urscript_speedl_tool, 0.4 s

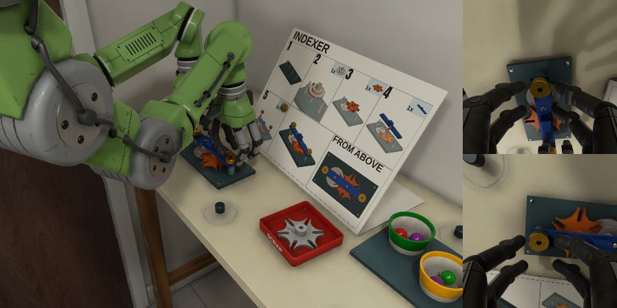R 4 510 752, 6 100 5, -67 0 74, 35, tips 19 -25 146, 18 26 146, -18 24 146, -18 -24 146. L -87 510 849, 6 99 -13, 90 0 44, 36, tips 19 26 147, 18 -26 147, -18 -25 147, -18 25 146. Base. Camera 569, -1 56 83, 100 1 0

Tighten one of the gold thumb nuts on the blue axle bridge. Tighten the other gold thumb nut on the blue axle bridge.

speedl(in_tool([0.015, 0.032, -0.002, -0.17, 0.01, -2.18]), a=5) # right
rq_move(184) # right
set_thumb([0.000, 0.000, 0.000]) # right
set_index([0.000, 0.000, 0.000]) # right
set_middle([0.000, 0.000, 0.000]) # right
set_ring([0.000, 0.000, 0.000]) # right
speedl(in_tool([0.016, 0.032, -0.001, -0.32, 0.01, -2.17]), a=5) # left
rq_move(183) # left
set_thumb([0.000, 0.000, 0.000]) # left
set_index([0.000, 0.000, 0.000]) # left
set_middle([0.000, 0.000, 0.000]) # left
set_ring([0.000, 0.000, 0.000]) # left
set_base([0.000, 0.000, 0.000])
